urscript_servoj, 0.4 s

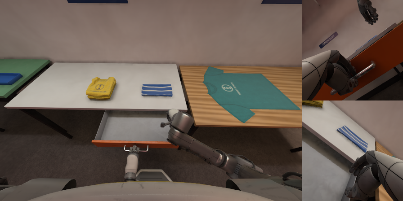R joints 13 29 -53 132 -5 -96 60, 458 -122 891, 0 0 -100, 100 0 0, 42, tips 14 22 134, 25 80 136, 6 80 135, -12 80 131. L joints 2 32 -90 93 -79 -85 119, 315 97 741, 67 0 -74, -74 0 -67, 5, tips 17 -41 132, 24 -62 134, 6 -63 134, -11 -64 132. Torso joints 808. Base. Head 0 50. Camera 131 1 1502, 64 0 -77, 0 -100 0
servoj([0.2220, 0.5020, -0.9208, 2.2996, -0.0876, -1.6789, 1.0547]) # right
rq_move(153) # right
set_thumb([0.014, 0.022, 0.134]) # right
set_index([0.025, 0.080, 0.136]) # right
set_middle([0.006, 0.080, 0.135]) # right
set_ring([-0.012, 0.080, 0.131]) # right
servoj([0.0344, 0.5601, -1.5761, 1.6145, -1.3733, -1.4751, 2.0772]) # left
rq_move(242) # left
set_thumb([0.017, -0.041, 0.132]) # left
set_index([0.024, -0.062, 0.134]) # left
set_middle([0.006, -0.063, 0.134]) # left
set_ring([-0.011, -0.064, 0.132]) # left
set_torso([0.808])
set_base([0.000, 0.000, 0.0000])
set_head([0.0013, 0.8736])

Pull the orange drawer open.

set_thumb([0.013, 0.022, 0.134]) # right
set_index([0.025, 0.080, 0.135]) # right
set_ring([-0.012, 0.081, 0.131]) # right
servoj([0.0215, 0.5600, -1.5808, 1.6196, -1.3845, -1.4833, 2.0761]) # left
rq_move(255) # left
set_thumb([0.020, -0.067, 0.119]) # left
set_index([0.022, -0.048, 0.128]) # left
set_middle([0.006, -0.057, 0.131]) # left
set_ring([-0.011, -0.058, 0.130]) # left
